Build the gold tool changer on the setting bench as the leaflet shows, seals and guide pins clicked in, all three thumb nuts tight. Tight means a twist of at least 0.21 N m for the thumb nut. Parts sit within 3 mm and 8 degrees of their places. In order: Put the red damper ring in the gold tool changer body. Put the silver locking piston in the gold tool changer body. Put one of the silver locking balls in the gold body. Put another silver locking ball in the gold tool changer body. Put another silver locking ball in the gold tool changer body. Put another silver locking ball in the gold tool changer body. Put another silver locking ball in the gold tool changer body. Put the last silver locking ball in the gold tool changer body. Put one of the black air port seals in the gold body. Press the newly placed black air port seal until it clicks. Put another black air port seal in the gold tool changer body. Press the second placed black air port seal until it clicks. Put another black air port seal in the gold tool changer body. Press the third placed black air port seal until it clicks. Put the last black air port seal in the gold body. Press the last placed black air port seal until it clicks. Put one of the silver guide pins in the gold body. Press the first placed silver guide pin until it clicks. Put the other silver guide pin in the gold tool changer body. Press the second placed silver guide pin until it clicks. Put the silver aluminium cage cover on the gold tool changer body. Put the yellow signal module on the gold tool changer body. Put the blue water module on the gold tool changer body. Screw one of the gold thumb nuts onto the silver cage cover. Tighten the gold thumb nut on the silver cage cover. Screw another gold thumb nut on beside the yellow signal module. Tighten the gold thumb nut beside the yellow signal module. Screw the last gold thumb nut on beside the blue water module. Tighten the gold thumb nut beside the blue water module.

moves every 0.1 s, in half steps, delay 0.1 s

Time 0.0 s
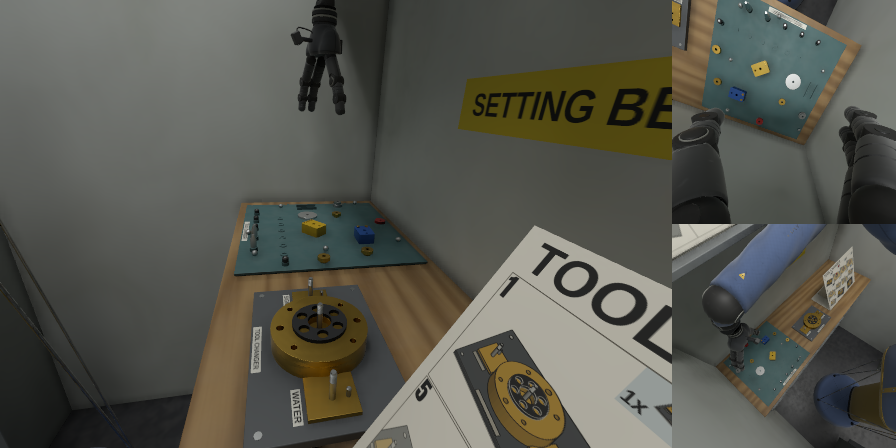C521 R492505458500600500449500586152t500408677i515590678m485590678e491385352

R497498501
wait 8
R496498498t500501500i500499500m500499500
R499504484500498500500t500509500i500491500m500491500
R507514465t500512500i500488500m500488500
R516526439500496500500t500511500i500489500m500489500
R521536416500492500500t500508499i500490499m500490499e534514434
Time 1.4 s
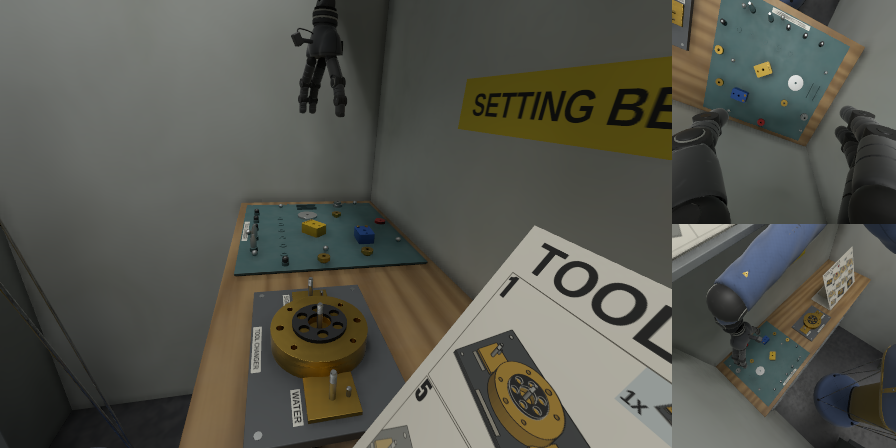C521 R493507454500600500448500585143t500416677i515582679m485582679e493385349

R499498502500500500500t500507499i500490499m500490499
R499500502t500506500i500489500m500489500
Rt500506500i500488500m500488500
Rt500507500i500488500m500488500
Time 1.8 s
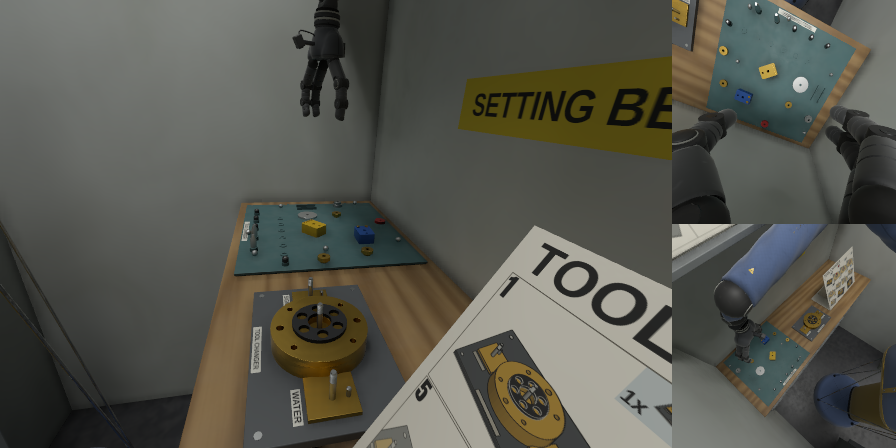C521 R494508451500600500447500585120t500426676i515569678m485569678e495386346

Rt500508500i500488500m500488500
Rt500508500i500488500m500488500
Rt500509500i500488499m500488499
Rt500509500i500488494m500488494
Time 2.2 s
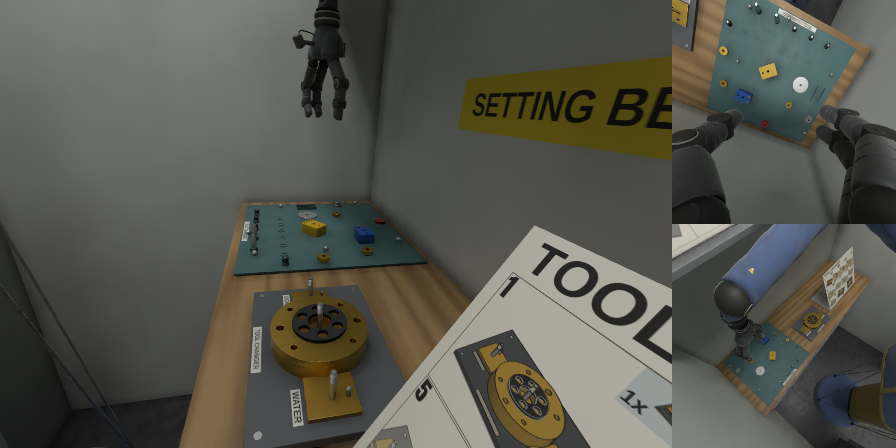C521 R494508451500600500447500585097t500435677i515555678m485555678e495386347

Rt500509500i500488488m500488488
Rt500509500i500487484m500487484
Rt500510499i500489488m500489488
Rt500512492i500491493m500491493
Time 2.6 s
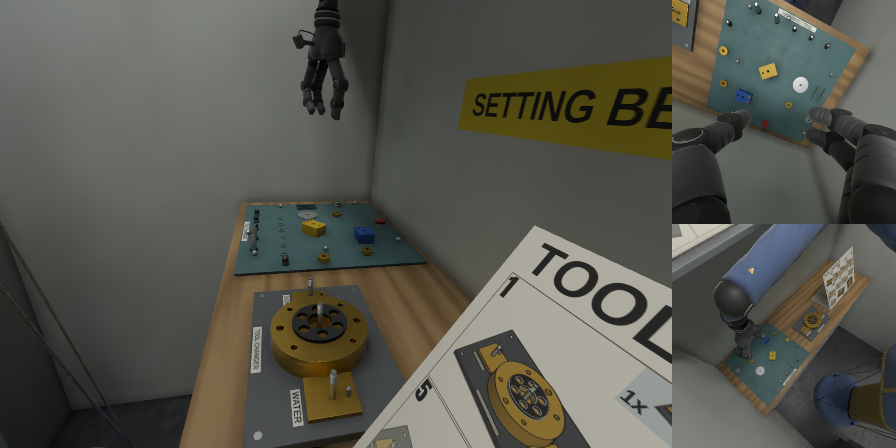C521 R494508451500600500447500585070t500445677i515538667m485538667e495386347

Rt500512488i500497498m500497498
Rt500512484i500497500m500497500
Rt500511489i500498500m500498500
Rt500508495i500499500m500499500
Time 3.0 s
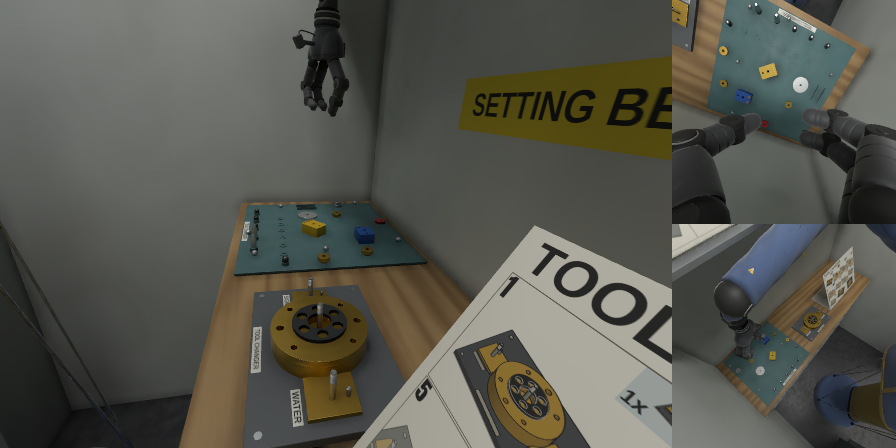C521 R494508451500600500447500585047t500461665i515530660m485530660e495386347

Rt500501503i500495498m500495498
Rt500495503i500499500m500499500
Rt500500498
Ri500502501m500502501
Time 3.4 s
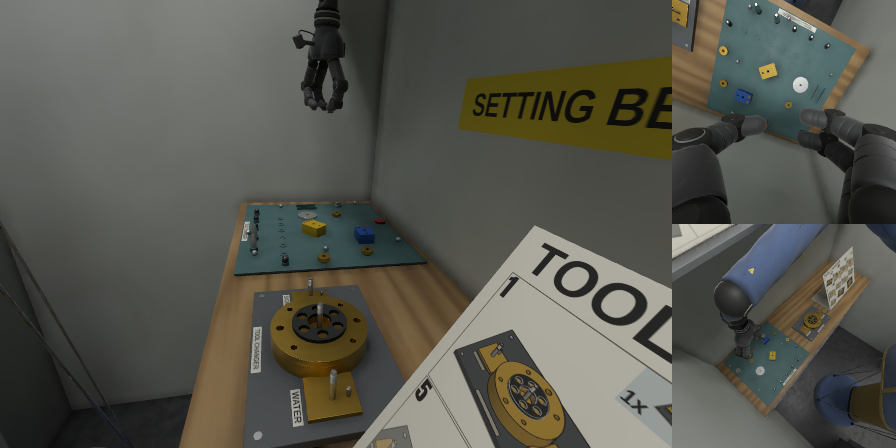C521 R494508451500600500447500585038t500466662i515527659m485527659e495386347

E500492
Rt500503499i500501500m500501500 E500468
Rt500509497i500494498m500494498 E500435
Rt500515494i500488495m500488495 E500406
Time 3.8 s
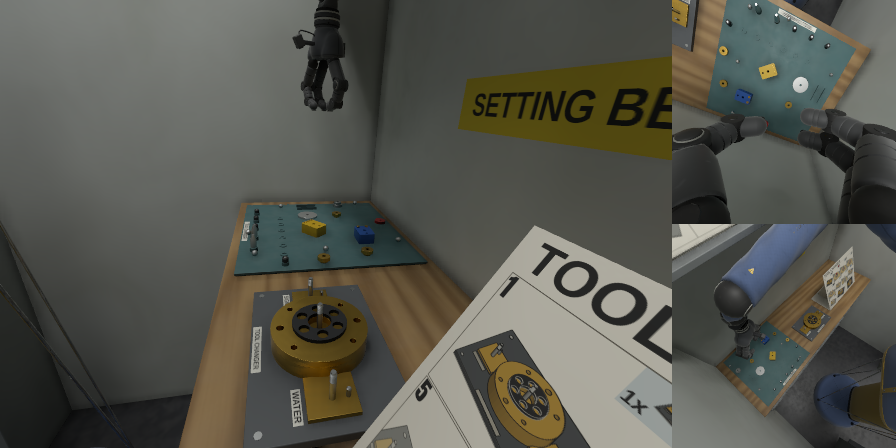C521 R494508451500600500447500585038t500468658i515528660m485528660e495386347

Rt500518492i500486494m500486494 E500391
E500396
Rt500506498 E500419
Rt500501501i500499500m500499500
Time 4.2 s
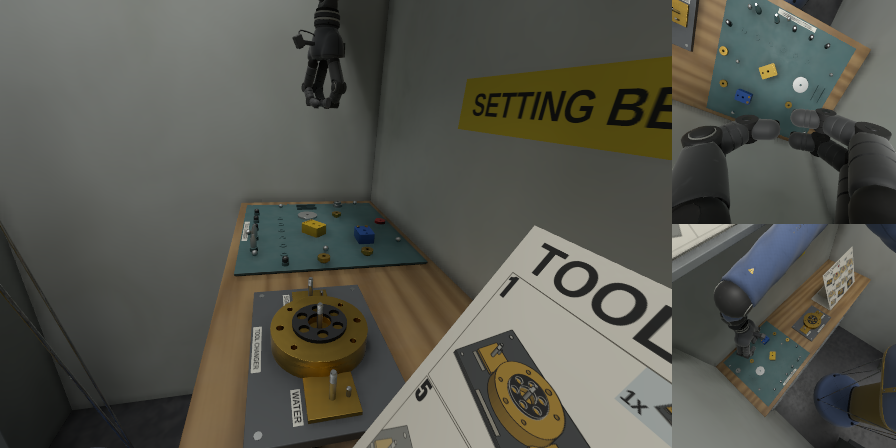C521 R494508451500600500447500585007t500486651i515515655m485515655e495386347

hold
hold
hold
hold
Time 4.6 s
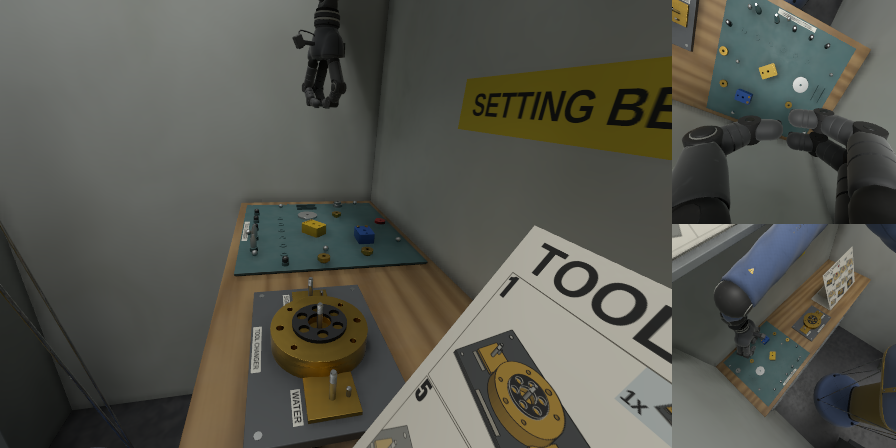C521 R494508451500600500447500585005t500487652i515514655m485514655e495386347

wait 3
Rt500489506i500508505m500508505
Rt500483507i500514505m500514505
hold
Ri500508502m500508502
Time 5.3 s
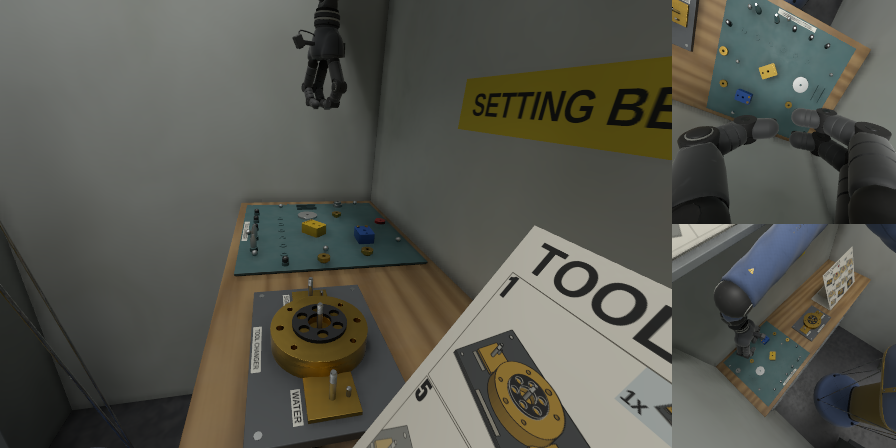C521 R494508451500600500447500585019t500479657i515521658m485521658e495386347

hold
Rt500499500
hold
R493496501
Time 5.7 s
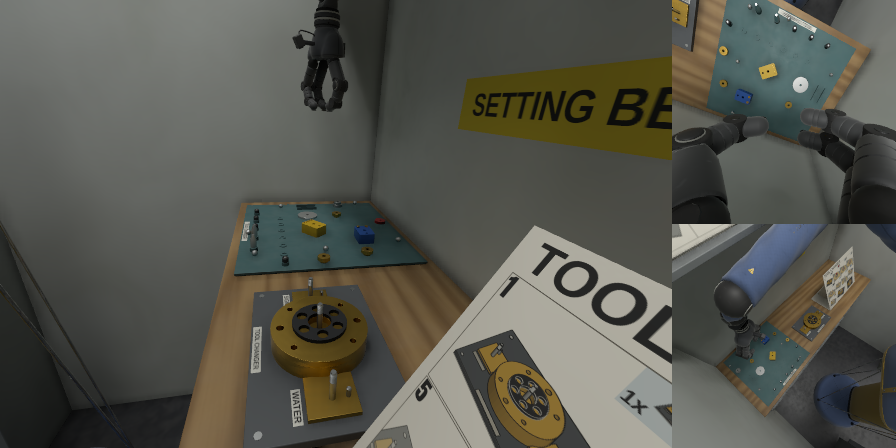C521 R494508451500600500447500585036t500470659i515528660m485528660e495386347

R484490501
R470476500
R451462499
R437452496
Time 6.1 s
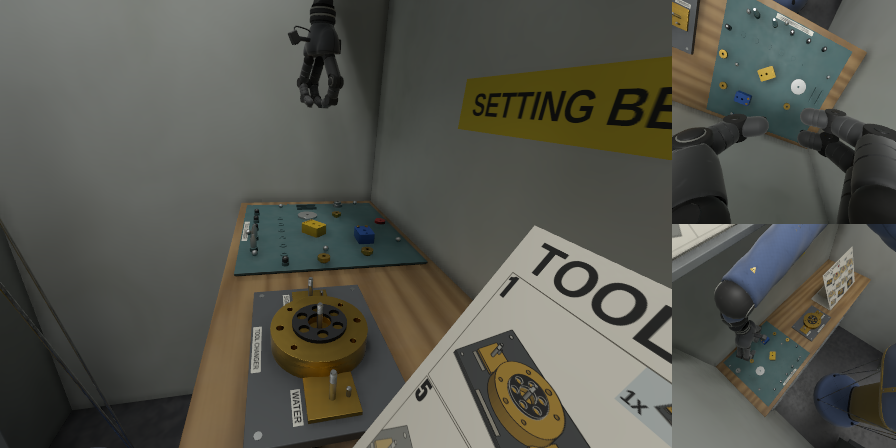C521 R490505451500600500447500585036t500470659i515528660m485528660e494385346

R429448494500502500500
R428446496e481468502
R428448499
R430448500
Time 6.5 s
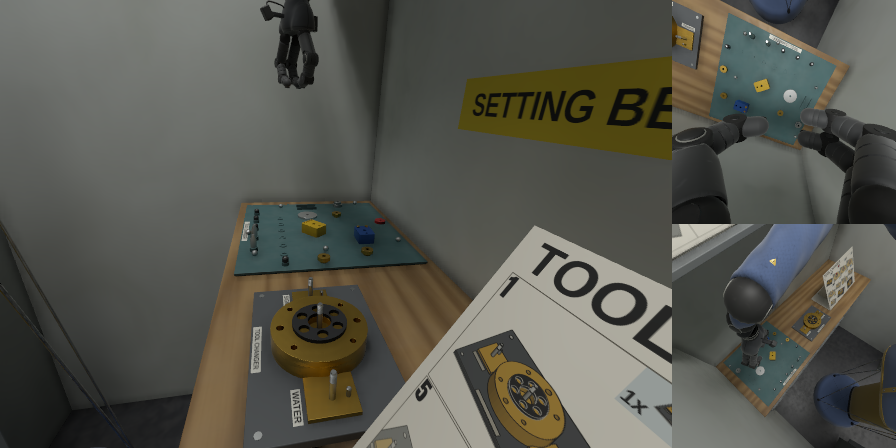C521 R475494450501600501448500585036t500470659i515528660m485528660e491378345

R433450499
R445458498499502502500
R460470499
R478484500
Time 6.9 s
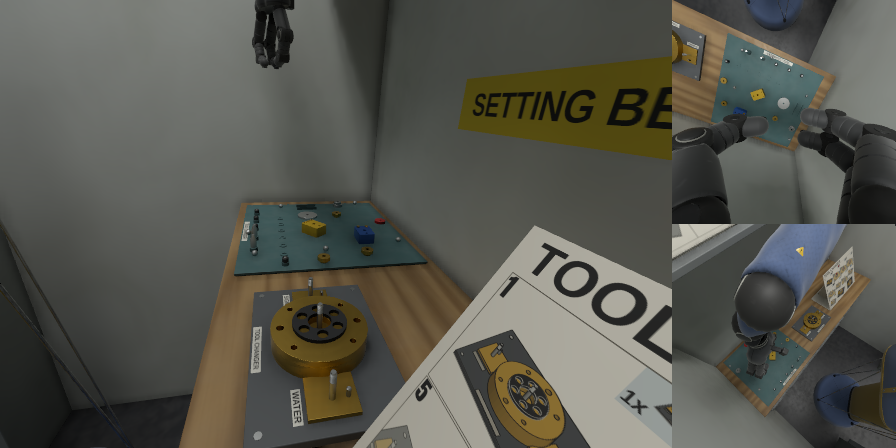C521 R463484449500600500449500586036t500470659i515528660m485528660e487371345

hold
R496498500
hold
hold
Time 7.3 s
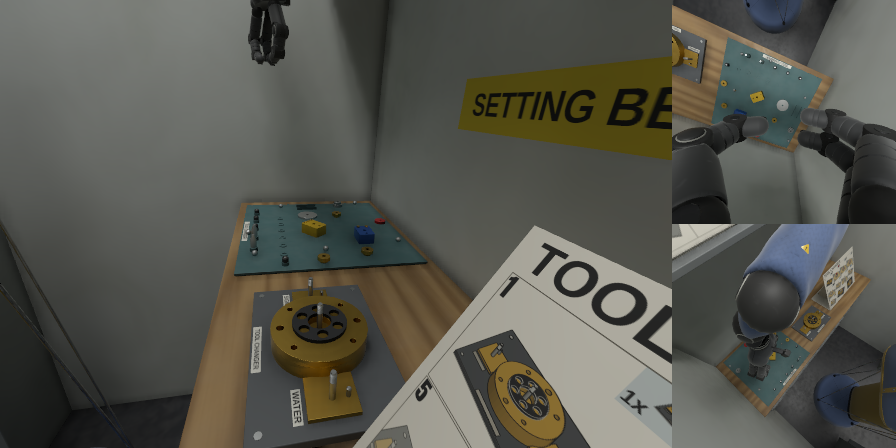C521 R461483449500600500449500586036t500470659i515528660m485528660e486371345

hold
hold
R495496502
hold
R495496502
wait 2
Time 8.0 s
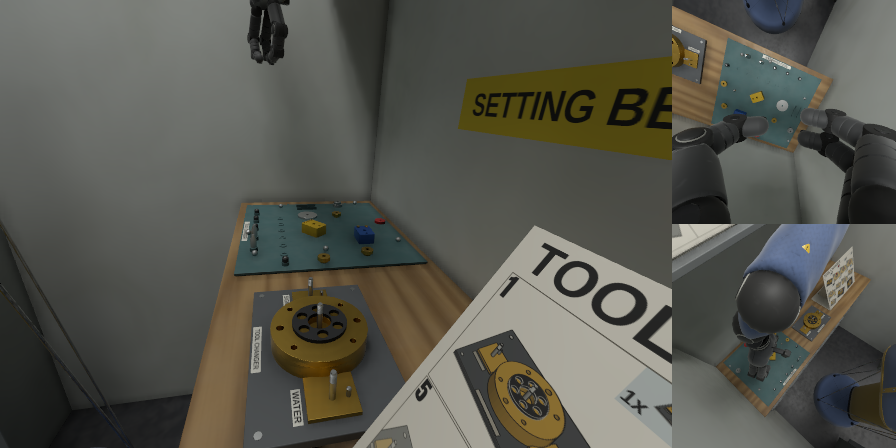C521 R461483449500600500449500586036t500470659i515528660m485528660e486370345

R496500500
R496504500
R497514501e496512503
R497526501e494526503
R497534501e499540502
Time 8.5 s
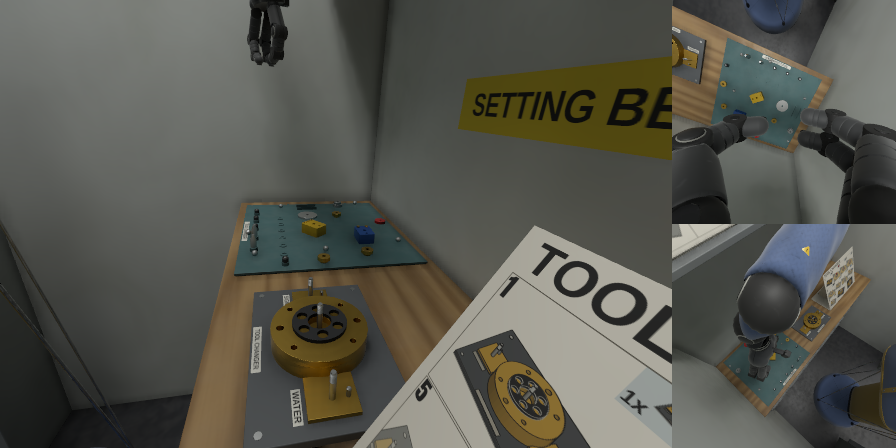C521 R461484449500600500449500586036t500470659i515528660m485528660e486371345

R497540501e503546504
R496550500e506552505
R495546502e504550505
R496538503e501546503
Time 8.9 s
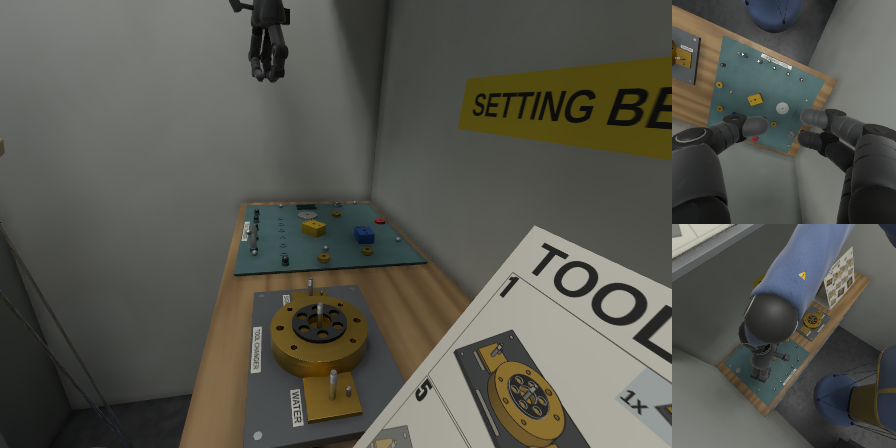C521 R461494449500600500449500586036t500470659i515528660m485528660e486380345

R496540500e501546503
R496542500e503548504
R497536501e501544503
R497538501e501546503
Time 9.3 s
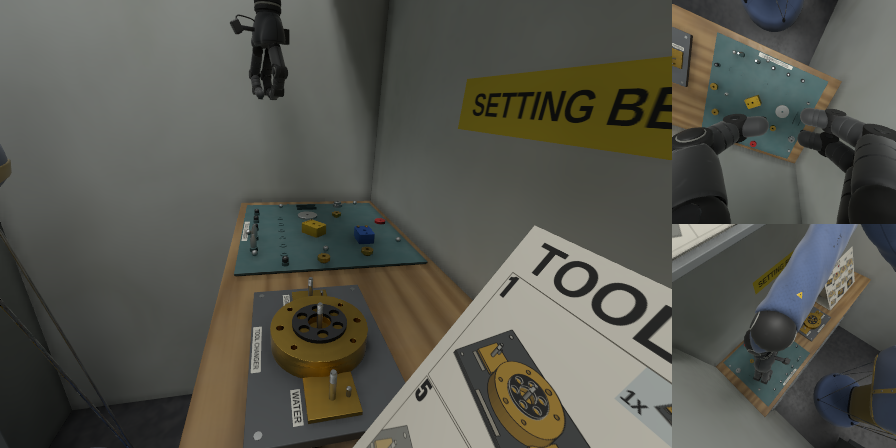C521 R460504449500600500449500586036t500470659i515528660m485528660e486390346

R497540501e501546503
R497540501e503546504
R496538500e501544503
R496538500e501544503
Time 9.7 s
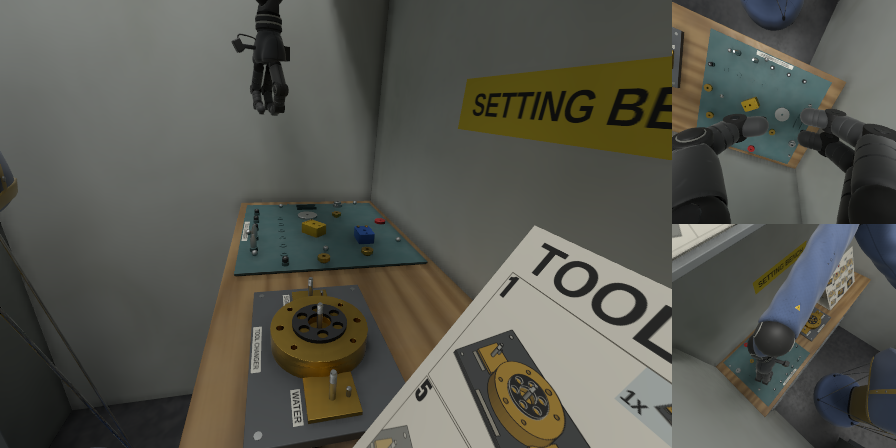C521 R461513449500600500449500586036t500470659i515528660m485528660e486399346

R497536501e501544503
R497538501e501546503
R497542501e501548503
R497542501e503548504
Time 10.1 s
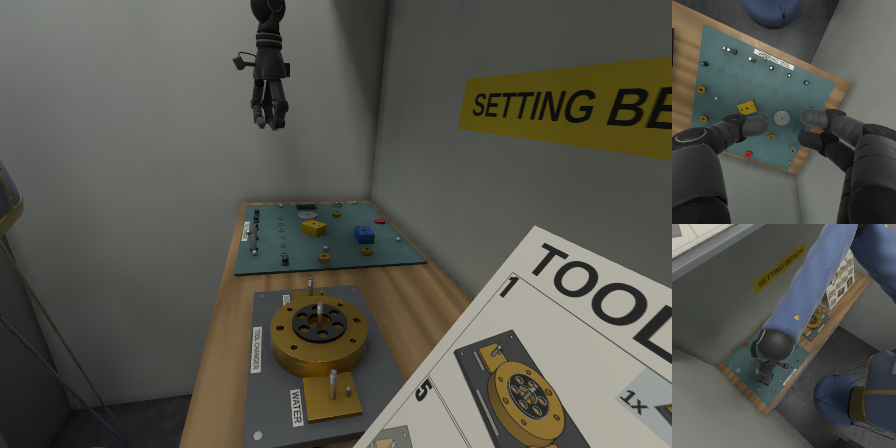C521 R461521449500600500449500586036t500470659i515528660m485528660e486408345

R497536501e501544503
R496532500e499542502
R496526500e497538501
R497516501e499526502
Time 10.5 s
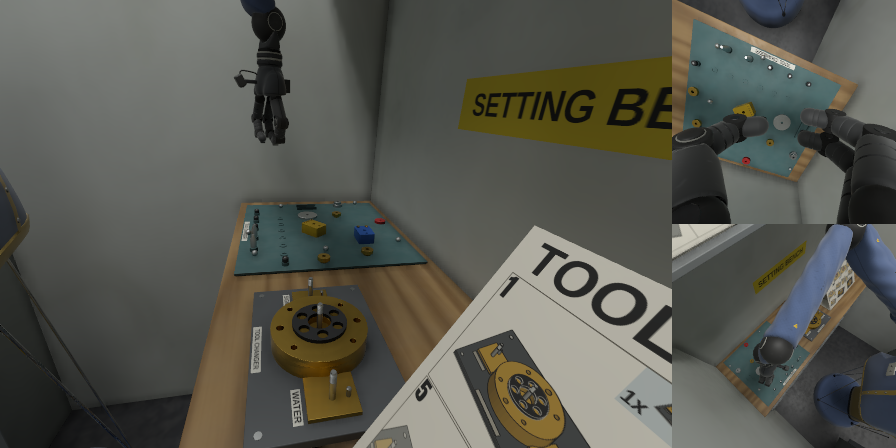C521 R461530449500600500449500586036t500470659i515528660m485528660e486417345

R497506501e501512503
Re503506504
hold
hold
hold
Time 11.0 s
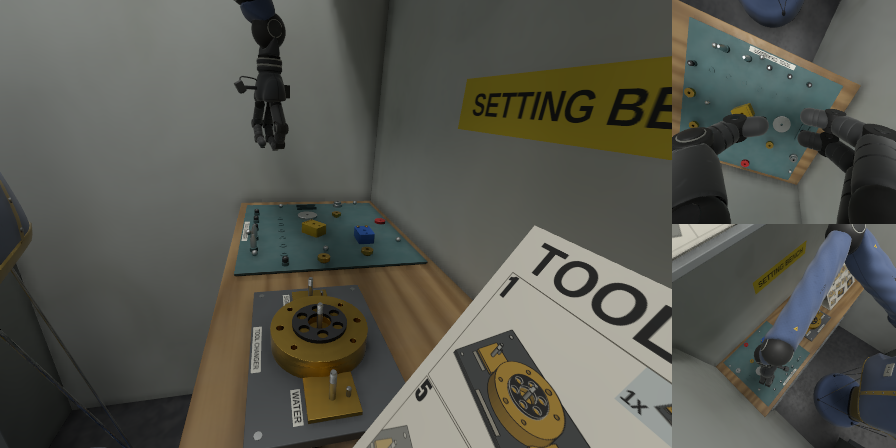C521 R460533449500600500449500586036t500470659i515528660m485528660e486420345

E497509
E490532
E481560
E475580
E475579
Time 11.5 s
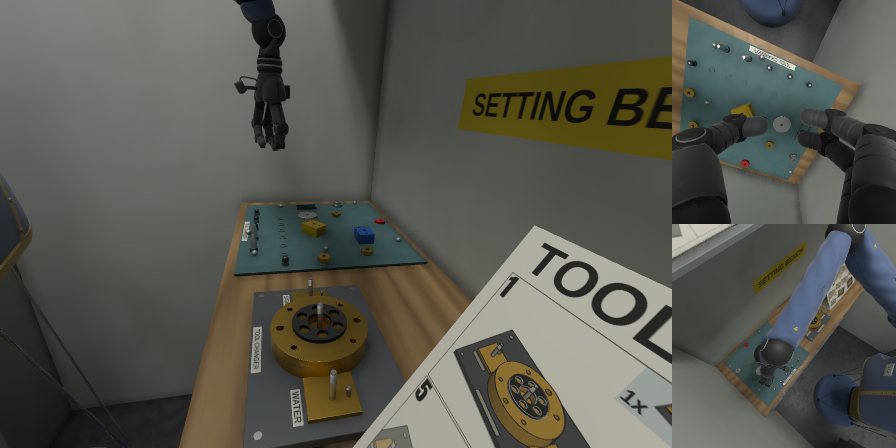C521 R461533449500600500449500586036t500470659i515528660m485528660e486420345

E482557
hold
hold
hold
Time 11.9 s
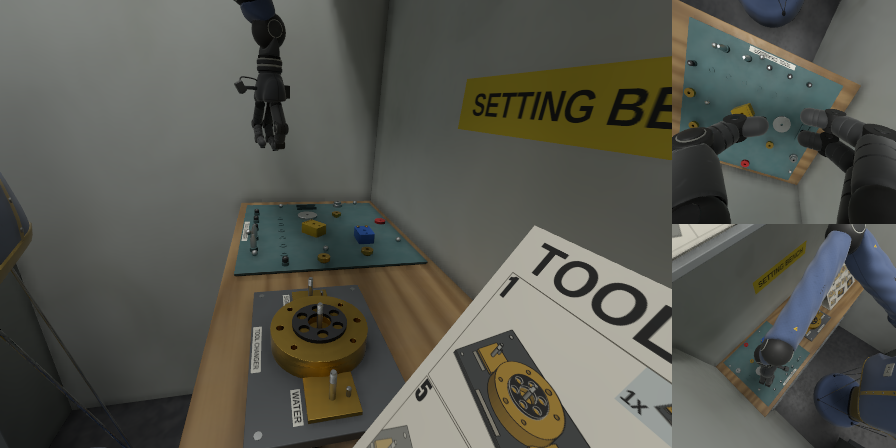C521 R461533449500600500449500586036t500470659i515528660m485528660e486420345

hold
hold
hold
R504488501e485482499
R516482502e475464497
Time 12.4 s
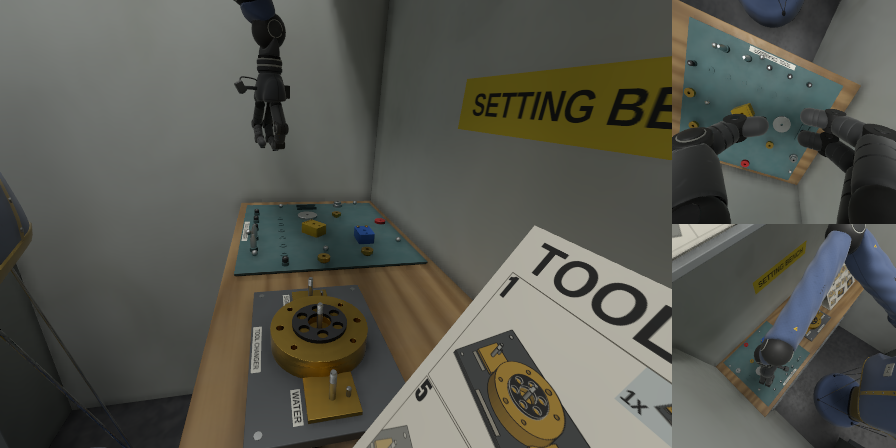C521 R461533449500600500449500586036t500470659i515528660m485528660e486420345

R543496505501502498500e491484497
R574520508501502496500e511514500
R591542508501504498500e522534504
R593548508501504498500e525538507
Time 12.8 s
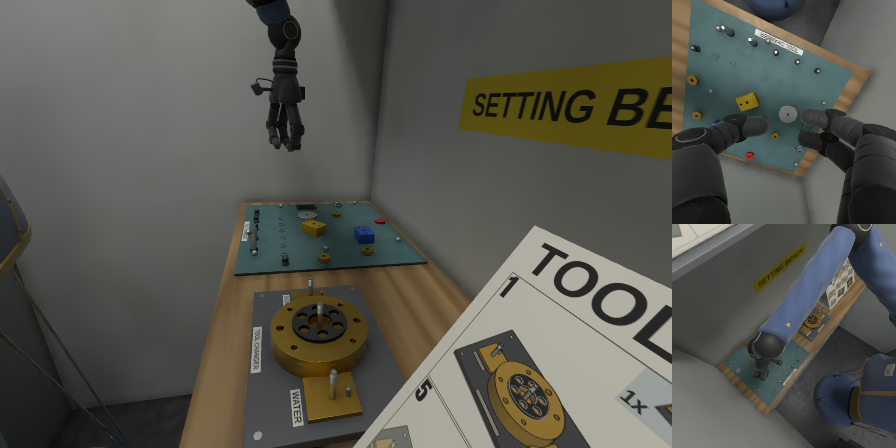C521 R473534450501600500450500587036t500470659i515528660m485528660e483416344

R590550510501504496500e527546508
R586552510502502494500e533556508
R586552508502502494500e531556509
R588550509502504494500e522546510
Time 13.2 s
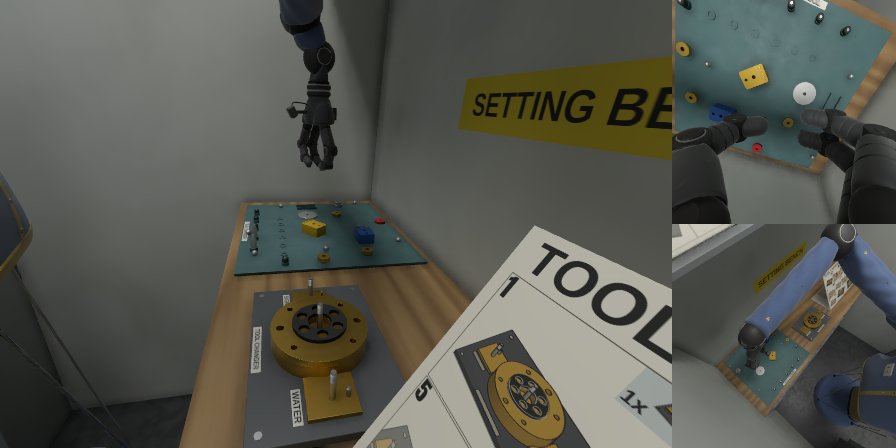C521 R493546452502600501452500588036t500470659i515528660m485528660e489426346

R588552509e519546513
R588550511503502497500e517546517
R588552509504504495500
R589552507502504494500
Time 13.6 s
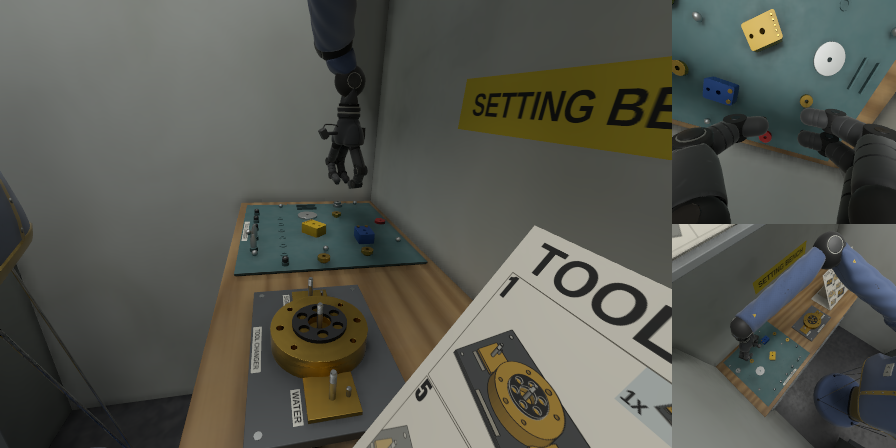C521 R514558454503600501454500589036t500470659i515528660m485528660e493435349

R584552509502502494500
R578552509502502494500
R564548506e508548524
R547542505501502496500e504540523
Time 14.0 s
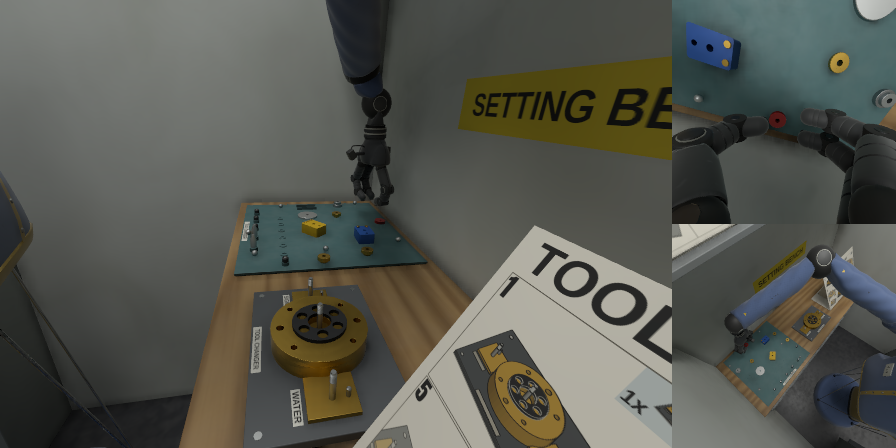C521 R532570456505600502456501590036t500470659i515528660m485528660e496446353

R528532506e505534517
R512526502e505528510
R504514501
R497506501
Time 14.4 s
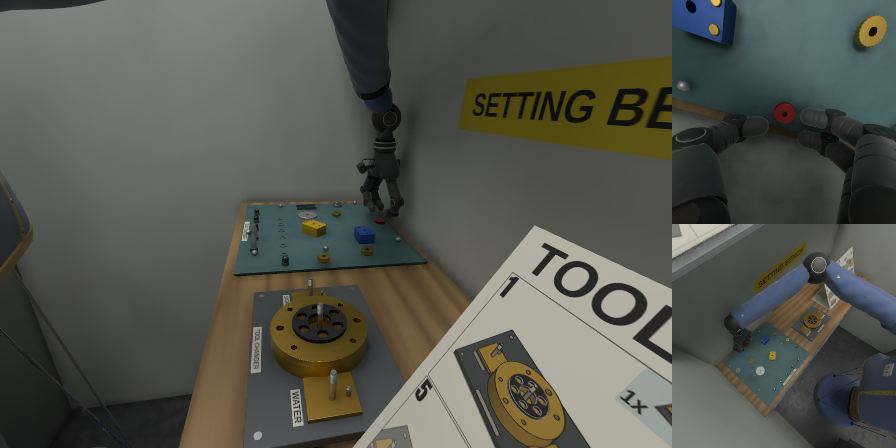C521 R538577457506600502457501590036t500470659i515528660m485528660e497452356

R497502501
hold
hold
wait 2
R494508500
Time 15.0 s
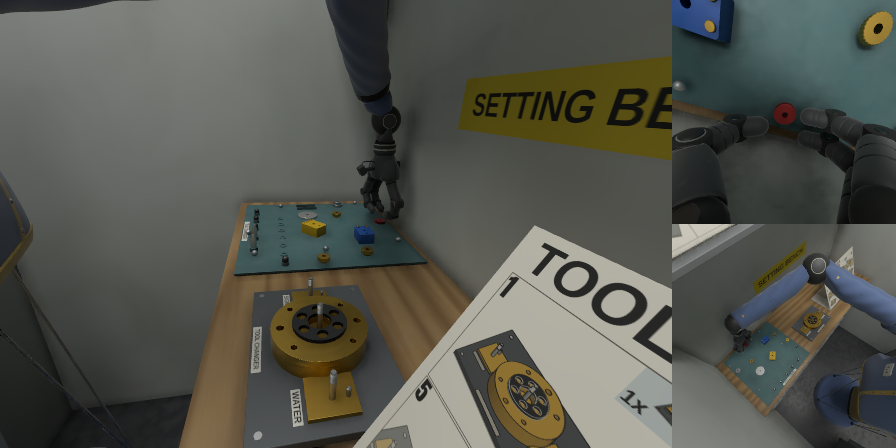C521 R539578457507600503457501590036t500470659i515528660m485528660e497452356

R492520499
R494524500
R497518501
R497514501
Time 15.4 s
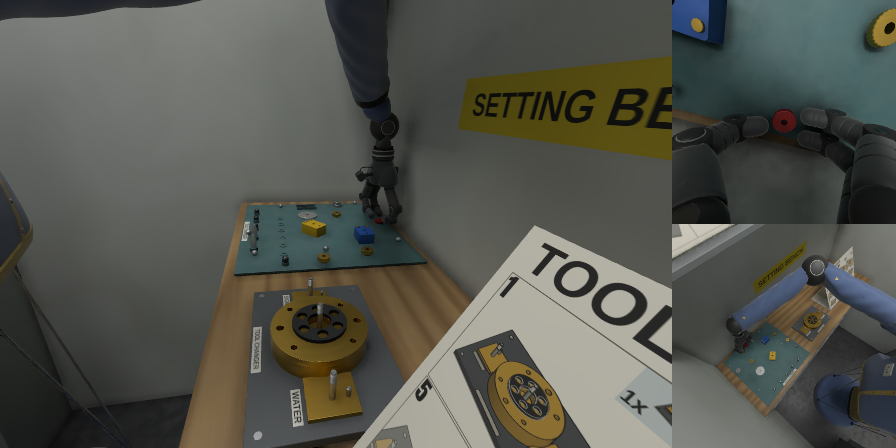C521 R538582457507600503457501590036t500470659i515528660m485528660e498455356

R496512499
R496508499
hold
hold
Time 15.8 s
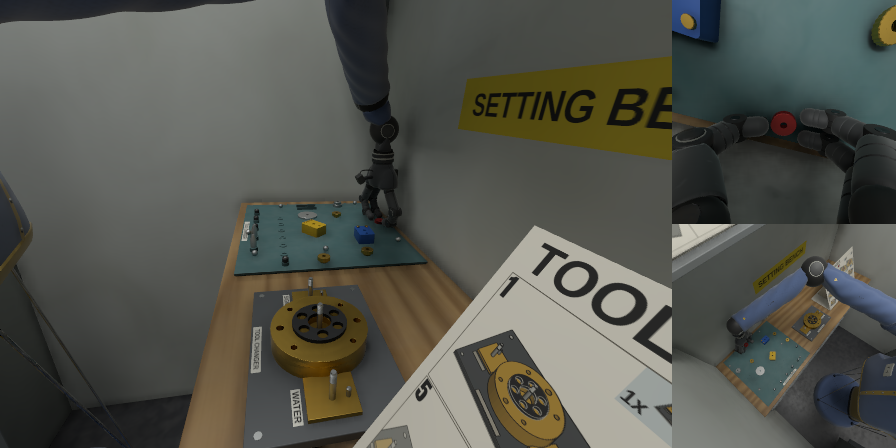C521 R538584457506600503457500590035t500470659i515528659m485528660e499456356

R498502499i500501502
R498498499t500505500i500497502m500496500
Ri500496501m500495500
Rt500505500i500496501m500495500
Rt500503500i500496501m500495500
Rt500502500i500496501m500495500
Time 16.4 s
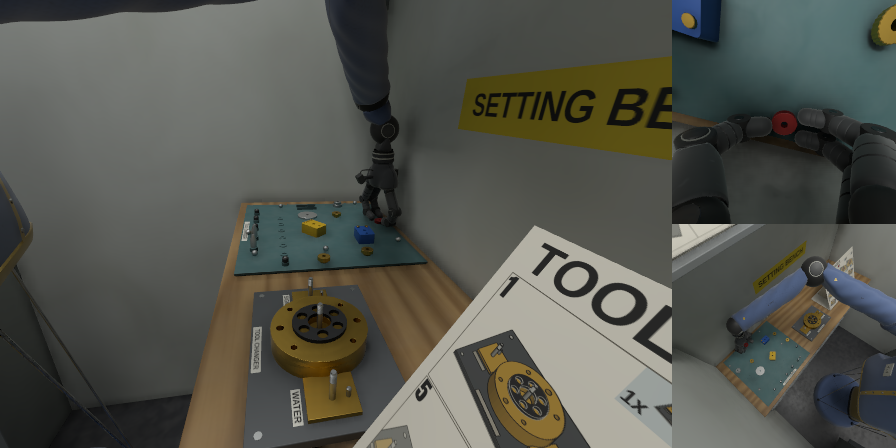C521 R538584457506600503457500590027t500475659i515525659m485524660e498456356

Rt500502500i500496501m500495500
Rt500503500i500495501m500495500
Rt500499499i500500501m500500499
Rt500501499i500499500m500499499
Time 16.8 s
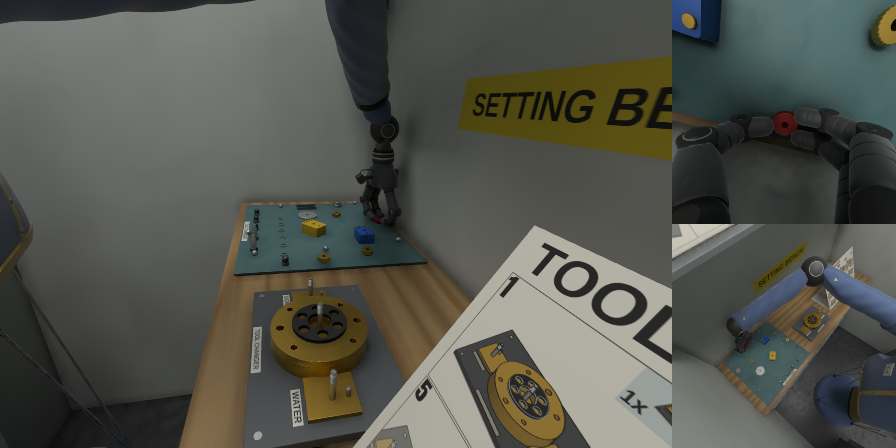C521 R538584457506600503457500590021t500476659i515521660m485520661e499456356

Ri500500499
Rt500503499i500498499m500498499
hold
hold
R496488499
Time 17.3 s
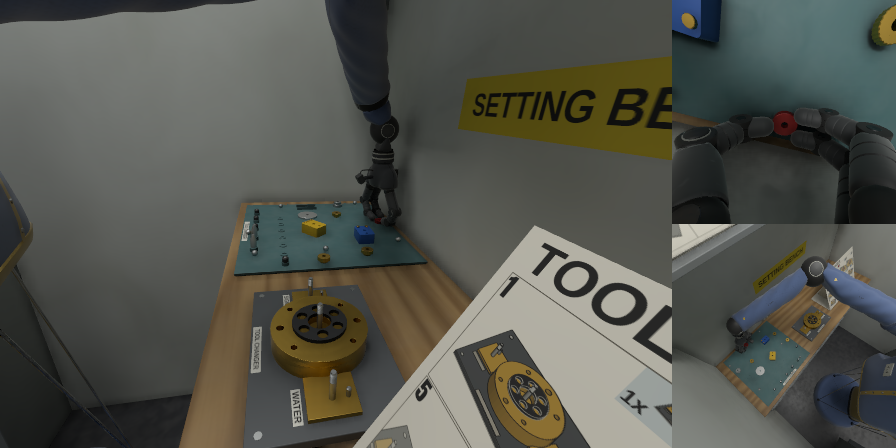C521 R538584457507600503457500590021t500476658i515521660m485520660e499456356

R495476492
R488464470e506476472
R480460444e512464449
R471464421499498502500e519464426
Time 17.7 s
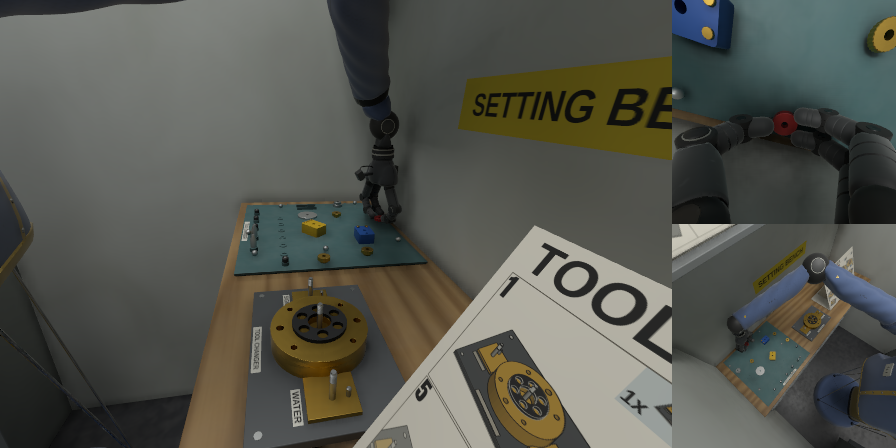C521 R537580454507600503457501590021t500477658i515521660m485520660e499453352

R468472407e521468414
R468480401e520474409
R466482400497498503500e518478411
R466484400e514480409
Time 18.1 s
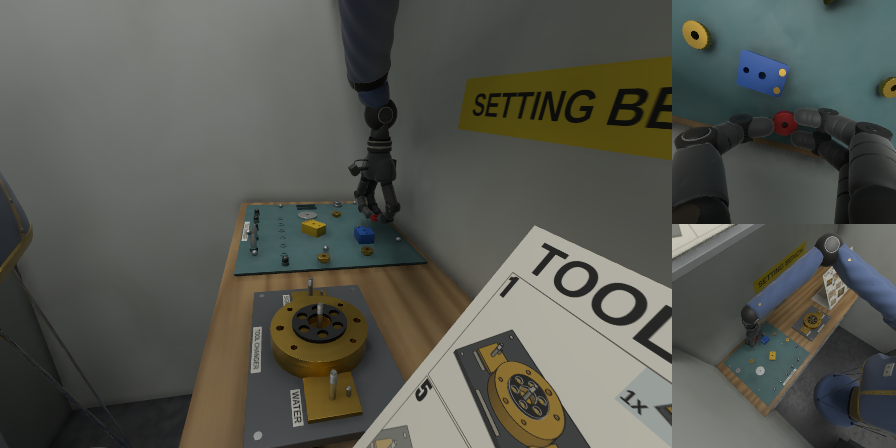C521 R531574434507600503456500590021t500477658i515521660m485520660e503443333

R466482400499498504500e510482408
R466482400499498504500e508484409
R464482400497498503500e505486410
R466484402497498503500e512510404
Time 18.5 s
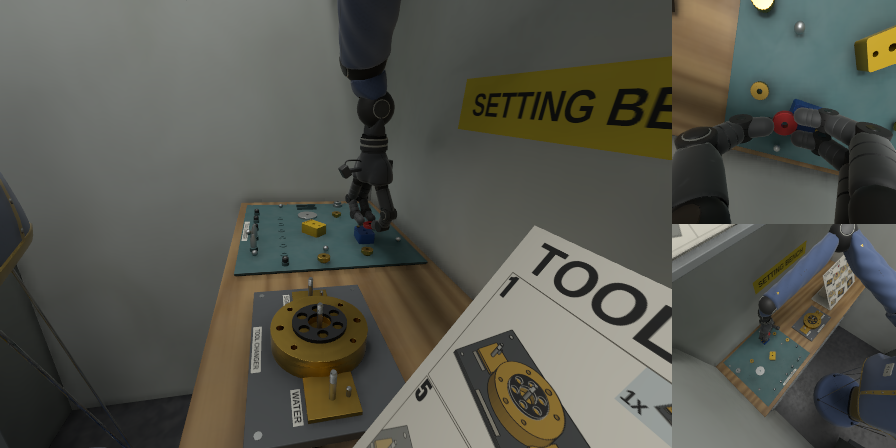C521 R524570412505600503454500589021t500477658i515521660m485520660e506438311

R466484400497498503500e513524394
R467484398497498503500
R467482398497498503500
R466482400497498503500
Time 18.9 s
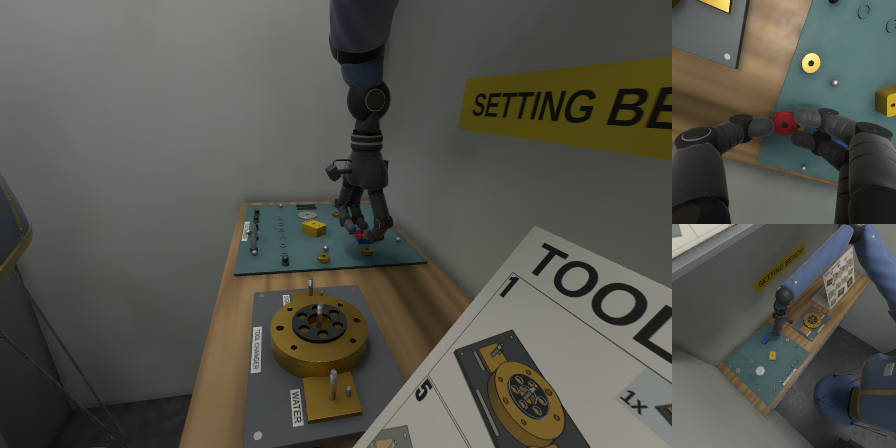C521 R517567390504600502453500588021t500477658i515521660m485520660e507439288

R466482402497498503500e486498405
R466484400497498503500e480498403
R466484400497498503500e478504403
R466482400497498503500e474508401
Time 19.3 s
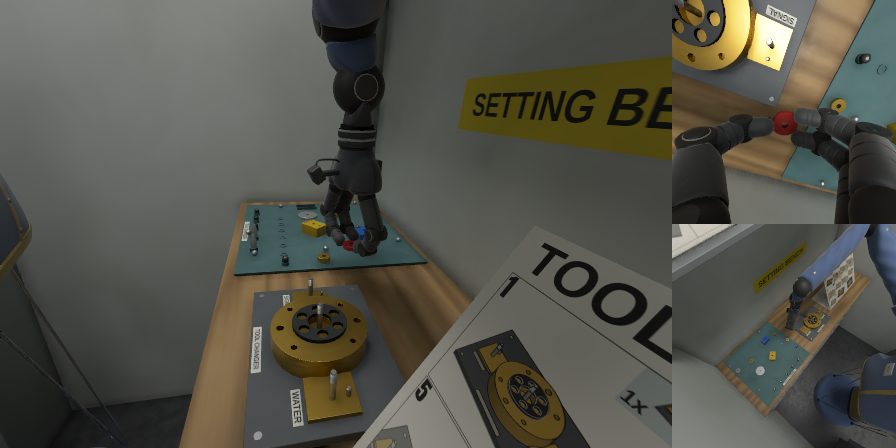C521 R510564368503600502451500587021t500477658i515521660m485520660e504438266

R468482401497498503500e472510402
R467486403e469516399
R469488410497498503500e469520410
R473496422e472524424
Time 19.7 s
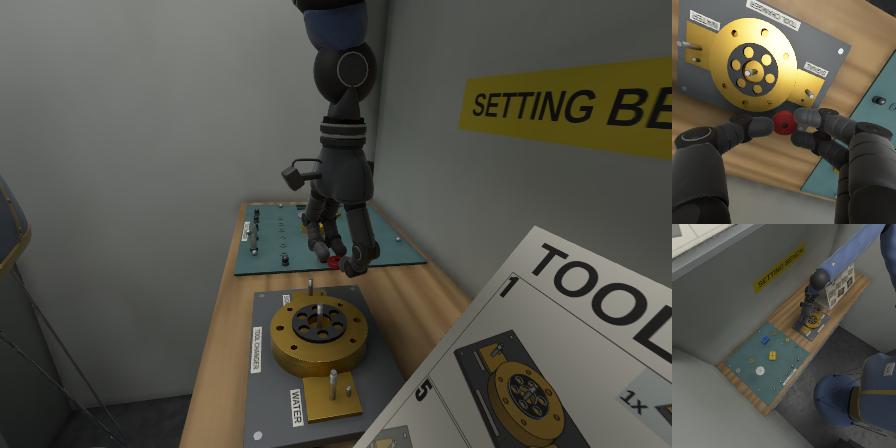C521 R504560347502600501450500587021t500477658i515521660m485520660e497440243

R478504439e478524439
R485510458
R491512478497500501500
R495512490
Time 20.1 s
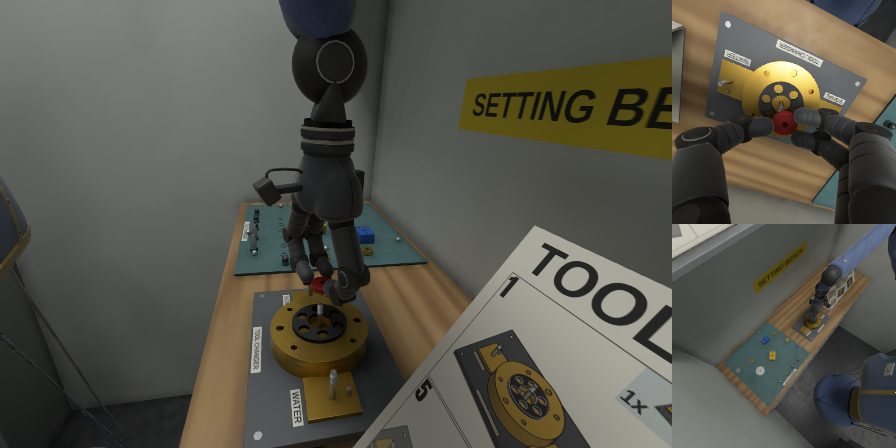C521 R499561333501600501449500586021t500477658i515521660m485520660e492445229

R497506497
R497502501
hold
hold
